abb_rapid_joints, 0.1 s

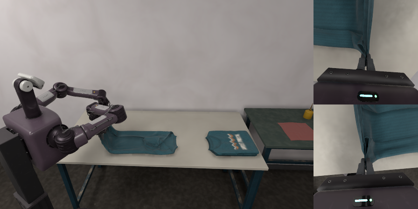R joints 95 15 -105 101 -72 -5 146, 442 6 137, 12 5 -99, 50 -87 2, 4. L joints 99 12 -121 61 -67 14 -8, 626 127 134, 10 5 -99, -51 86 -1, 4. Torso joints 770. Base. Camera -318 -1042 1123, 71 50 -50, 56 -83 -3
T_ROB_R: MoveAbsJ [95.3,14.9,-105.3,101.2,-71.8,-4.9,145.8], vmax, fine, tool0;
T_ROB_R: g_MoveTo 4.3;
T_ROB_L: MoveAbsJ [98.6,11.9,-120.6,60.9,-66.6,14.5,-7.8], vmax, fine, tool0;
T_ROB_L: g_MoveTo 4.4;
Set_torso [769.6];
Set_base [0.0,0.0,0.0];

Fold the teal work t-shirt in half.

T_ROB_R: MoveAbsJ [97.5,17.7,-105.0,102.3,-71.6,-2.2,144.4], vmax, fine, tool0;
T_ROB_R: g_MoveTo 0.0;
T_ROB_L: MoveAbsJ [99.7,8.7,-120.7,57.6,-68.4,15.8,-7.8], vmax, fine, tool0;
T_ROB_L: g_MoveTo 4.2;
Set_torso [765.8];
Set_base [0.1,0.0,0.0];
